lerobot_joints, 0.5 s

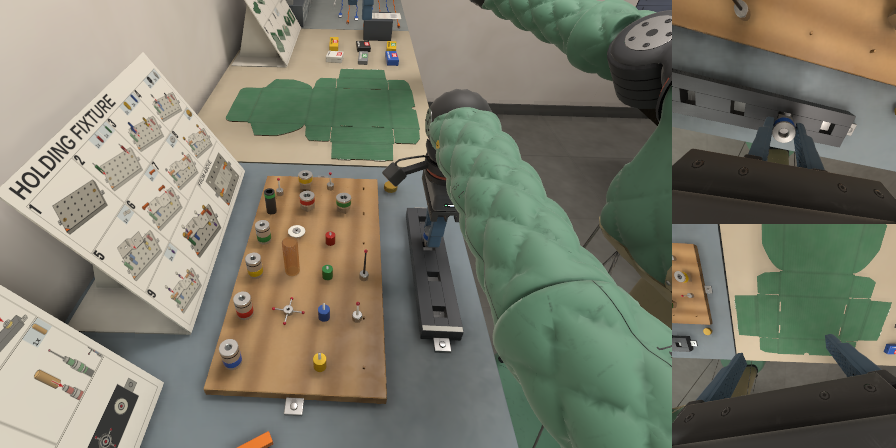R joints 52 90 -24 115 -78 115 -152, 528 -612 273, 0 0 -100, 0 -100 0, 110. L joints 93 18 -93 122 91 -87 89, 521 -119 39, 0 0 -100, -26 -97 0, 29. Torso joints 579. Base. Camera 798 336 516, -17 -72 -67, -98 22 1
{"right_j1.pos": 51.8, "right_j2.pos": 89.6, "right_j3.pos": -23.8, "right_j4.pos": 114.8, "right_j5.pos": -77.9, "right_j6.pos": 115.2, "right_j7.pos": -152.3, "right_grip.pos": 100, "left_j1.pos": 93.2, "left_j2.pos": 18.5, "left_j3.pos": -93.0, "left_j4.pos": 122.2, "left_j5.pos": 90.9, "left_j6.pos": -86.6, "left_j7.pos": 88.8, "left_grip.pos": 26, "t1.pos": 578.6, "forward.pos": 0.0, "left.pos": 0.0, "turn_left.pos": 0.0}

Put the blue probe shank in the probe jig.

{"right_j1.pos": 51.8, "right_j2.pos": 89.7, "right_j3.pos": -23.8, "right_j4.pos": 114.8, "right_j5.pos": -77.9, "right_j6.pos": 115.1, "right_j7.pos": -152.3, "right_grip.pos": 100, "left_j1.pos": 92.1, "left_j2.pos": 18.4, "left_j3.pos": -94.0, "left_j4.pos": 122.1, "left_j5.pos": 89.4, "left_j6.pos": -86.0, "left_j7.pos": 88.8, "left_grip.pos": 1, "t1.pos": 578.5, "forward.pos": 0.0, "left.pos": 0.1, "turn_left.pos": 0.0}
